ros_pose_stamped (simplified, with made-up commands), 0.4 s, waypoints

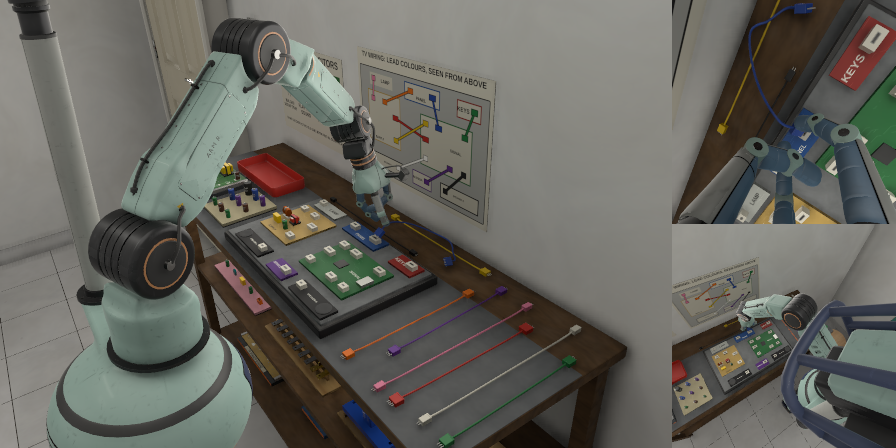R 578 177 99, 25 -9 -96, -97 1 -26, 33, tips 0 28 102, 20 11 147, -19 11 147. Base. Camera -118 -802 758, 43 76 -49, 84 -53 -8
pose: {position: {x: 0.5784, y: 0.1767, z: 0.0989}, orientation: {x: -0.692, y: 0.709, z: -0.124, w: 0.059}}
gripper: {position: 0.0327}
thumb: {thumb_x: 0.0000, thumb_y: 0.0280, thumb_z: 0.1025}
index: {index_x: 0.0197, index_y: 0.0109, index_z: 0.1467}
middle: {middle_x: -0.0194, middle_y: 0.0115, middle_z: 0.1468}
base: {forward: 0.0000, left: 0.0000, turn_left: 0.000}

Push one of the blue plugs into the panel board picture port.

pose: {position: {x: 0.5818, y: 0.1775, z: 0.0781}, orientation: {x: -0.704, y: 0.703, z: -0.068, w: 0.079}}
gripper: {position: 0.0323}
thumb: {thumb_x: 0.0000, thumb_y: 0.0279, thumb_z: 0.1025}
index: {index_x: 0.0201, index_y: 0.0114, index_z: 0.1469}
middle: {middle_x: -0.0192, middle_y: 0.0110, middle_z: 0.1469}
base: {forward: 0.0000, left: -0.0001, turn_left: 0.000}
